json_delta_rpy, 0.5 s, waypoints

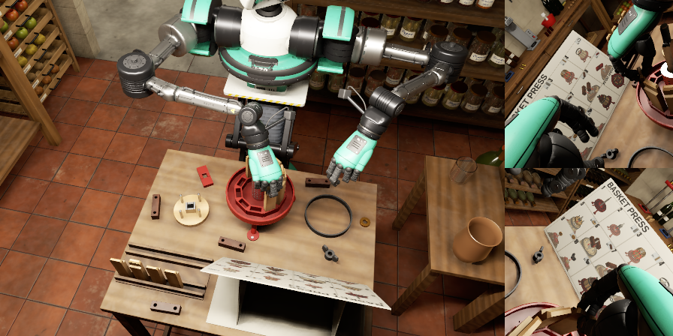R 454 98 201, 2 2 -100, 83 56 3, 3, tips 15 38 124, 24 55 125, 6 56 125, -10 43 56, -22 42 51. L 424 271 275, 1 0 -100, -85 52 -1, 25, tips 15 -27 125, 24 -67 126, 6 -67 126, -10 -40 66, -22 -39 60. Base. Camera 1075 179 1146, -58 -12 -81, -21 98 0

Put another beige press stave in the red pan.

{"right": {"position": {"x": 0.2, "y": 0.2, "z": -3.7}, "grip": 0.00, "thumb": {"thumb_x": 1.1, "thumb_y": 14.1, "thumb_z": -5.0}, "index": {"index_x": -1.5, "index_y": -7.2, "index_z": -2.8}, "middle": {"middle_x": -0.5, "middle_y": -6.8, "middle_z": -3.5}, "ring": {"ring_x": -0.1, "ring_y": 0.3, "ring_z": -0.2}, "little": {"little_x": 0.7, "little_y": -0.8, "little_z": 0.9}}, "left": {"position": {"x": 0.0, "y": -0.1, "z": 0.0}, "grip": 0.27, "thumb": {"thumb_x": 0.0, "thumb_y": -0.1, "thumb_z": 0.0}, "index": {"index_x": 0.0, "index_y": 0.8, "index_z": -0.1}, "middle": {"middle_x": 0.0, "middle_y": -0.1, "middle_z": 0.0}, "ring": {"ring_x": 0.0, "ring_y": -0.1, "ring_z": 0.0}, "little": {"little_x": 0.2, "little_y": 0.1, "little_z": 0.0}}, "base": {"forward": 0.2, "left": 0.0, "turn_left": 0.0}}
